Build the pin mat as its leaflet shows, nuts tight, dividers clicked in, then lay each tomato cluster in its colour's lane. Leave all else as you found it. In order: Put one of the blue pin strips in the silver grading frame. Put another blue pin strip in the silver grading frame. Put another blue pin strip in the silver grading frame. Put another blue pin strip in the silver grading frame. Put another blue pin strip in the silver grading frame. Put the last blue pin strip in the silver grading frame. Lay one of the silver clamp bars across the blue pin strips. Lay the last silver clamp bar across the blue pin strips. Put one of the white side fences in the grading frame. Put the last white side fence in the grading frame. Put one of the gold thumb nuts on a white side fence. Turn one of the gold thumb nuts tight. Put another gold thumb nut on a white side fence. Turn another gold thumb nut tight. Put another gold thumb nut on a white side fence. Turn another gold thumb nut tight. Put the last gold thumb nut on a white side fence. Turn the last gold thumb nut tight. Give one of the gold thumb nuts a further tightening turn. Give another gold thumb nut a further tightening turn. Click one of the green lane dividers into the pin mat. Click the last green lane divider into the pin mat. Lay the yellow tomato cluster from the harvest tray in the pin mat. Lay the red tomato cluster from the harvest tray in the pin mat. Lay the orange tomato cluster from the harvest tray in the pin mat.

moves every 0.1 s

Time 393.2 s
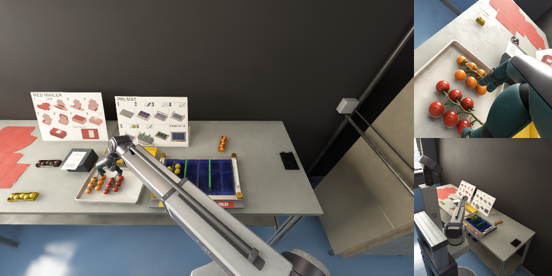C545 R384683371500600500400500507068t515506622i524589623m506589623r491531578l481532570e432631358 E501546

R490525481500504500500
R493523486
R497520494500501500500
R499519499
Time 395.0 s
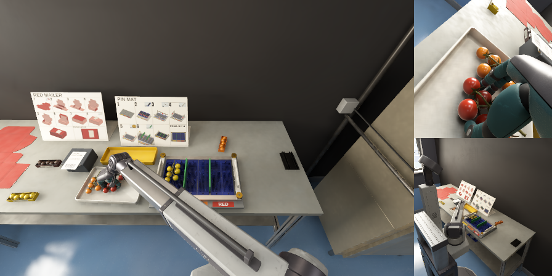C545 R380701366500600500401500510048t515515622i524579623m506578623r491531578l481532570e427647352 E501546

R499500501t500493500i500489500m500488500
R499499501i500489500
R499499501i500489500m500502500
R499499501t500505500i499500500m500499499l501500500
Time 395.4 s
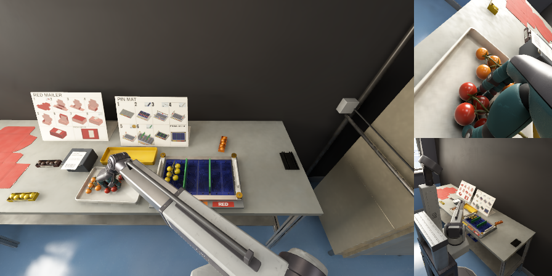C545 R379701366500600500401500510044t515509622i524565623m506570623r491531578l481532570e427647352 E501546

Rt500511499i499500499m500496498r500499496l501499496
R499500501t500511499l502499496
R499500501t500509499i500497499m500494499r500499496
R499499501t500506499r500499496l502500496
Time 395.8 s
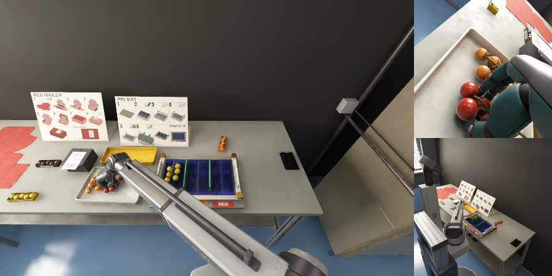C545 R378701367500600500401500510032t516519621i523566622m506565622r491531575l482531566e426647352 E501546

R499499501t500505500i500497500m500496500r500499496l502500496
R499499501t500505500i500497500m500495500r500499496
Rt500505499i500496499m500495499r500499496l501500496
R499499501t500505499i500496500m500495499r500499496
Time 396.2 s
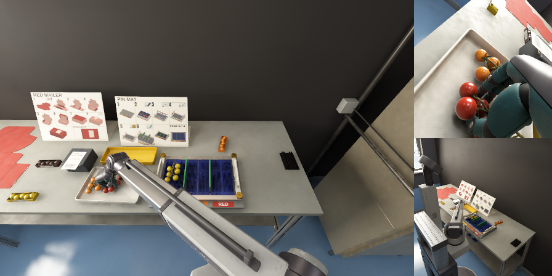C545 R378701367500600500401500510023t516523621i523561622m506561623r491529570l483531561e425647352 E501546

Rt500506499i500496500m500495499r500499496
R499500501r500500496
R499499501t500506499m500495499
R499499501t500508498i500497499m500494498
